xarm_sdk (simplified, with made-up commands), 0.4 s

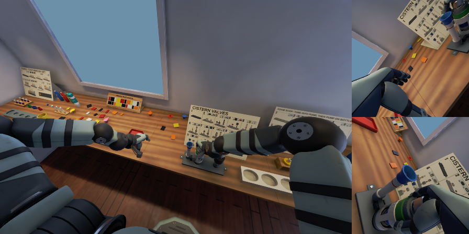R 510 -11 128, 0 -1 -100, 91 41 0, 45, tips 12 9 104, 18 65 105, 3 67 106, -11 61 102. L 415 288 192, 0 -1 -100, -100 9 0, 81, tips 13 10 103, 18 -89 104, 3 -89 105, -11 -90 102. Base. Head 16 44. Camera 132 25 751, 69 20 -70, 28 -96 0
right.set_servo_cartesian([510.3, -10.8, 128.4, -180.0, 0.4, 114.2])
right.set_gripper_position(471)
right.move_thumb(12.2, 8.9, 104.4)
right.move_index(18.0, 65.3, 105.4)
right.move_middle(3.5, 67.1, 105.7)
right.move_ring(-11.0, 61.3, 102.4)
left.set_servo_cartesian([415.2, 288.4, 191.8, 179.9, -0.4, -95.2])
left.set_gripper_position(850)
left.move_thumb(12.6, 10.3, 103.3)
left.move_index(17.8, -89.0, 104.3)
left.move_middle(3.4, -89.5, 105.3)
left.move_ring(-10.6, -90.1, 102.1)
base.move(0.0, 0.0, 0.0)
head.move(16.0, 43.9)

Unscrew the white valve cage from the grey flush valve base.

right.set_servo_cartesian([509.9, -12.9, 124.8, -180.2, 0.0, 141.5])
right.set_gripper_position(601)
right.move_thumb(12.3, 1.9, 104.4)
right.move_index(18.0, 76.7, 105.4)
right.move_middle(3.3, 76.3, 105.5)
right.move_ring(-10.9, 75.1, 102.4)
left.set_servo_cartesian([416.0, 287.9, 191.7, 179.8, -0.4, -95.2])
base.move(0.0, 0.1, 0.0)
